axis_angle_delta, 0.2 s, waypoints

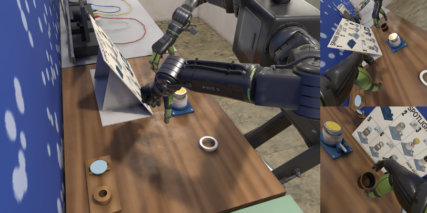R 373 -190 65, 0 0 -100, 85 53 0, 72, tips 15 4 125, 24 92 126, 6 91 125, -10 40 65, -21 39 59. L 416 216 145, 0 0 -100, -33 94 0, 66, tips 15 -6 124, 24 -87 126, 7 -88 125, -10 -40 66, -21 -39 59. Base. Camera 464 843 658, -6 -78 -62, -100 8 0

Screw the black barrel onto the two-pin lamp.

right position: 0.2 0.1 -1.0; gripper: 6.8; thumb: 0.0 0.1 0.0; index: 0.0 0.0 0.0; middle: 0.0 0.0 0.0; ring: 0.0 0.0 0.0; little: 0.0 0.0 0.0
left position: 0.0 0.0 0.0; rotation: -0.38 -0.18 -0.91 0.3; gripper: 6.7; thumb: 0.0 0.0 0.0; index: 0.0 0.0 0.0; middle: 0.0 0.0 0.0; ring: 0.0 -0.1 0.0; little: 0.0 0.0 -0.1
base: 0.0 -0.1 0.0
